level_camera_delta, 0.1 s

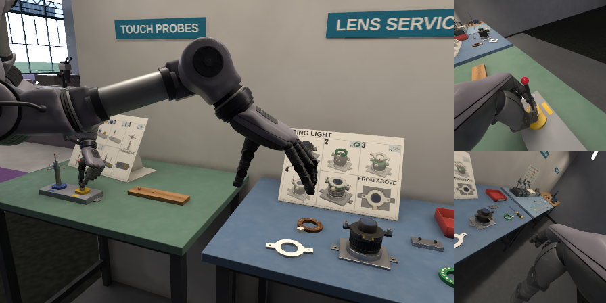R 82 195 498, 6 100 5, 99 -5 -10, 96, tips 15 -12 123, 26 105 124, 5 106 125, -16 106 122, -40 102 103. L -549 458 1114, -31 91 -28, -83 -11 55, 1, tips 13 -35 124, 21 -58 125, 5 -45 63, -12 -43 56, -28 -41 51. Base. Camera 1399, 1 28 96, 100 -2 0

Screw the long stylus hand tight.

R500500500t500500500 L501500499500519501499t508468485i497532482m500500500r500501500l500500500 B500500500
